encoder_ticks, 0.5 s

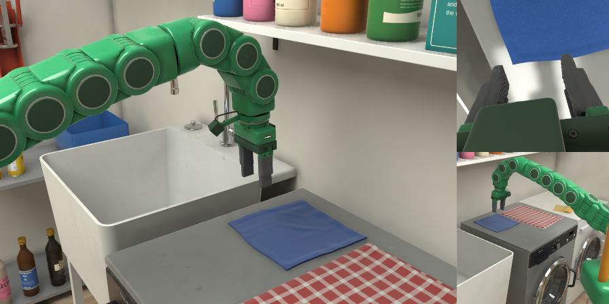R joints -65 22 10 4 -9 32 3, 587 616 434, 4 3 -100, 67 -74 0, 59. Camera 712 -376 889, -17 91 -37, 98 18 -1
1303,2293,2167,2088,1941,2415,2078,59

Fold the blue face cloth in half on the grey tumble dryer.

1285,2347,2166,2043,1996,2398,2090,27
